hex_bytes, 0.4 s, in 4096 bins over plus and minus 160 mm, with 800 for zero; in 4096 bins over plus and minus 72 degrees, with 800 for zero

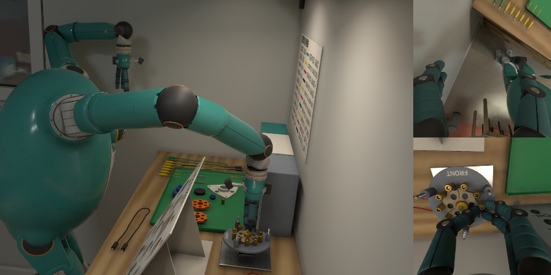R 164 609 1103, 0 100 4, 9 -4 99, 3, tips 0 -11 145, 12 12 147, -12 6 146. L -315 393 1760, 0 100 0, 34 0 -94, 126, tips 0 75 145, 12 -74 147, -12 -74 147. Base. Camera 691, 2 31 95, 100 -7 0

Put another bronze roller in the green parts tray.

7FC80A753800800800FFF80080F7FD8007EC7FC8007E87FE800800800800800800000800800800800800800800800800800800800
